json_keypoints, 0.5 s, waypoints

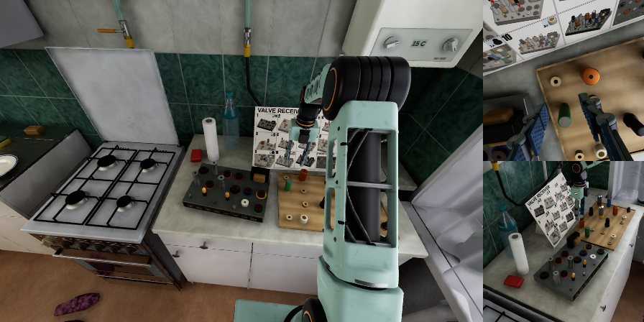R 613 -22 150, 0 1 -100, -4 -100 -1, 49. Base. Camera 2 143 713, 72 7 -69, 10 -100 0
{"arm": {"points": [613.0, -22.5, 270.4, 614.0, 12.8, 150.7, 611.5, -56.4, 150.2]}, "base": [0.0, 0.0, 0.000]}

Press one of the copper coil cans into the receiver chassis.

{"arm": {"points": [629.8, -78.1, 232.3, 631.3, -43.2, 112.4, 628.9, -112.4, 112.2]}, "base": [-0.2, -0.1, 0.000]}
